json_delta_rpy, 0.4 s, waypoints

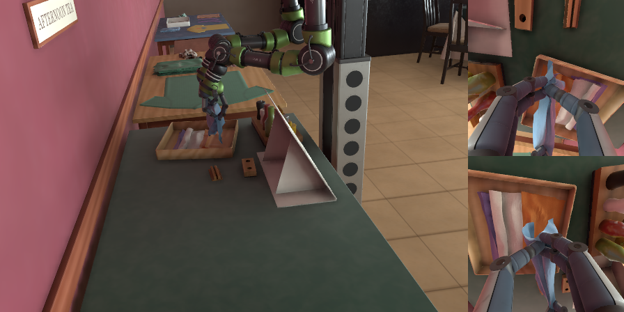R 388 -144 172, -11 -1 -99, -99 0 11, 0, tips 0 -11 143, 12 -2 146, -12 -6 144. L 386 43 171, -11 -1 -99, 99 0 -11, 0, tips 0 7 143, 12 -6 145, -12 -6 145. Base. Camera 465 1630 743, -7 -90 -42, -99 11 -7

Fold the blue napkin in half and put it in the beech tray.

{"right": {"position": {"x": -38.0, "y": -12.9, "z": 0.6}, "rotation": {"roll": 0.1, "pitch": 2.2, "yaw": -1.5}, "thumb": {"thumb_x": 0.0, "thumb_y": 10.9, "thumb_z": -5.3}, "index": {"index_x": 0.0, "index_y": -12.9, "index_z": -7.4}, "middle": {"middle_x": 0.0, "middle_y": -8.0, "middle_z": -4.3}}, "left": {"position": {"x": -33.5, "y": -12.5, "z": -0.4}, "rotation": {"roll": -0.4, "pitch": 2.1, "yaw": -1.5}, "thumb": {"thumb_x": 0.0, "thumb_y": -13.5, "thumb_z": -7.1}, "index": {"index_x": 0.0, "index_y": 11.8, "index_z": -5.6}, "middle": {"middle_x": 0.0, "middle_y": 9.5, "middle_z": -4.4}}}
